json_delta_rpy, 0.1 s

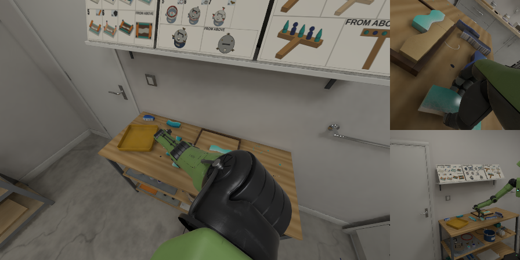R 429 -415 879, 0 0 -100, -99 -16 0, 37, tips 15 21 124, 25 73 125, 7 72 125, -10 42 56. Base. Head -57 46. Camera 94 -69 1641, 38 -59 -72, -84 -54 0

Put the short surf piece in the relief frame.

{"arm": {"position": {"x": 0.3, "y": -0.1, "z": 11.0}, "grip": 0.23}}
